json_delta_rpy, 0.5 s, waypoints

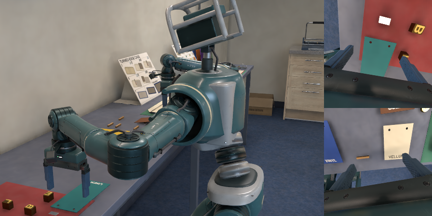R 308 -389 117, -2 0 -100, 10 -99 0, 109. L 326 398 59, 0 0 -100, 100 -1 0, 110. Base. Camera -267 1193 557, 35 -90 -26, -93 -36 0

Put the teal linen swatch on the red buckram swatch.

{"right": {"position": {"x": 0.1, "y": 0.1, "z": -0.3}, "rotation": {"roll": -0.1, "pitch": 0.1, "yaw": 0.0}}, "left": {"position": {"x": 3.9, "y": -2.7, "z": -48.1}, "rotation": {"roll": 1.4, "pitch": -0.1, "yaw": 0.0}, "grip": 0.87}, "base": {"forward": -0.1, "left": -0.1, "turn_left": 0.0}}
